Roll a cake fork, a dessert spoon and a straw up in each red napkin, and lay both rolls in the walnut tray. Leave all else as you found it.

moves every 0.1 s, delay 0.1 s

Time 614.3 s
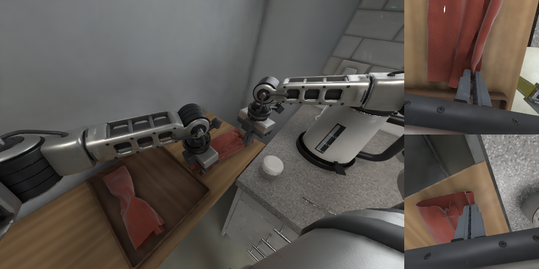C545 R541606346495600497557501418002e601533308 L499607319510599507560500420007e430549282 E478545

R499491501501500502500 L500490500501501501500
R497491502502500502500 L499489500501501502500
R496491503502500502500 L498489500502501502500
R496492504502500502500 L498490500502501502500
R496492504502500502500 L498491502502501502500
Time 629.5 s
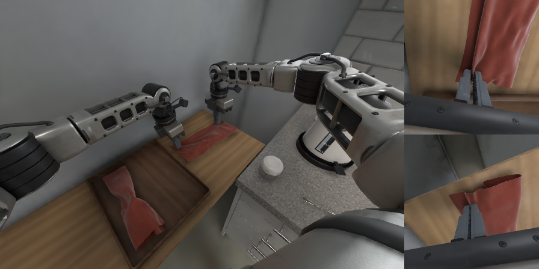C545 R514608376501600492562494422002e560536327 L475608344514599503562494421006e428548282 E478545

R497501503501498502500 L499500501501498502500
R497501503502498502500 L499500501502498501500
R497500503502498502500 L499500501502498501500
R496500503502498502500 L498501501501498502500
R497501504501498502500 L499500501501498502500
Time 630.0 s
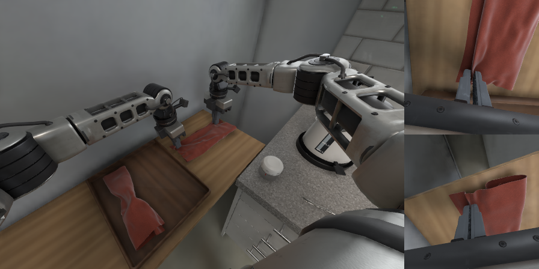C545 R512608378497600496565498424002e560537327 L475608344511599506565498424006e427547282 E478545

R498501504501498502500 L499500501501498501500
R498501503 L499500500501499501500
R499501502501499500500
L500500500
L500501501500499500500
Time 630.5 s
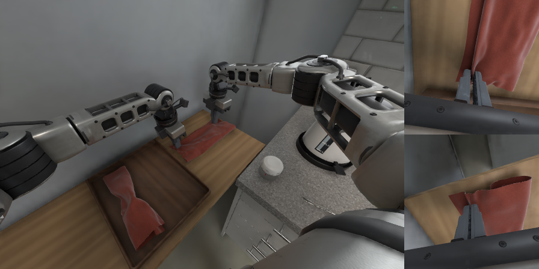C545 R512609379496600497567500425002e560537327 L475608344509599508566500425006e427547282 E478545

hold
L500500500
R500500500500500500514 L500500499500500500504
R500500500500500501508 L500501500
R499501501500500501505 L499502500500500500508
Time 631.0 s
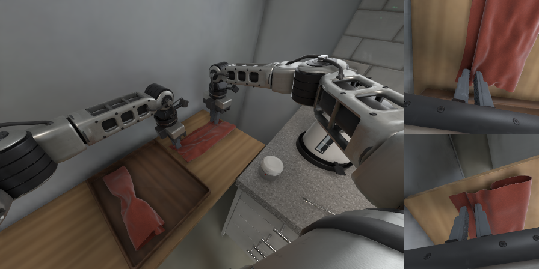C545 R512609379495600497567501425010e560537327 L475609344509599508567500426010e427547282 E478545

R499501501500500500500
R499501500 L499500501
hold
hold
R500500500
hold
